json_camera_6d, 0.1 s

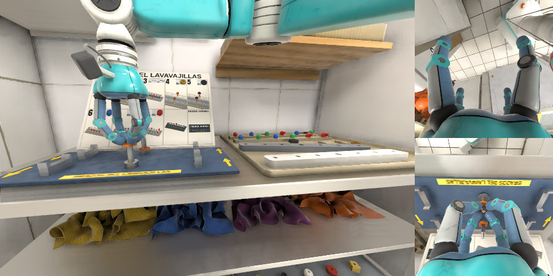R -154 1 269, 0 98 20, -80 -12 59, 12, tips 0 -13 121, 14 0 121, 0 12 121, -14 0 121. L -404 17 -103, 0 98 20, 83 -11 55, 126, tips 0 73 123, 73 0 123, 0 -73 123, -73 0 123. Base. Head -34 12. Camera 124, 0 -98 -20
{"right": {"position": [-0.154, 0.001, 0.269], "rotation": [-0.601, 0.162, -0.783, -0.799, -0.117, 0.589], "gripper": 0.012, "thumb": [0.000, -0.013, 0.121], "index": [0.014, 0.000, 0.121], "middle": [0.000, 0.012, 0.121], "ring": [-0.014, 0.000, 0.121]}, "left": {"position": [-0.404, 0.017, -0.103], "rotation": [-0.564, -0.162, 0.810, 0.826, -0.114, 0.552], "gripper": 0.126, "thumb": [0.000, 0.073, 0.123], "index": [0.073, 0.000, 0.123], "middle": [0.000, -0.073, 0.123], "ring": [-0.073, 0.000, 0.123]}, "base": [0.000, 0.000, 0.000], "head": [-0.599, 0.203]}

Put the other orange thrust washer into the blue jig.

{"right": {"position": [-0.154, 0.017, 0.273], "rotation": [-0.600, 0.163, -0.783, -0.800, -0.118, 0.589], "gripper": 0.000, "thumb": [0.000, -0.012, 0.120], "index": [0.008, 0.000, 0.119], "middle": [0.000, 0.008, 0.119], "ring": [-0.009, 0.000, 0.119]}, "left": {"position": [-0.404, 0.017, -0.103], "rotation": [-0.564, -0.162, 0.810, 0.826, -0.114, 0.552], "gripper": 0.126, "thumb": [0.000, 0.073, 0.123], "index": [0.073, 0.000, 0.123], "middle": [0.000, -0.073, 0.123], "ring": [-0.073, 0.000, 0.123]}, "base": [0.000, 0.000, 0.000], "head": [-0.598, 0.203]}
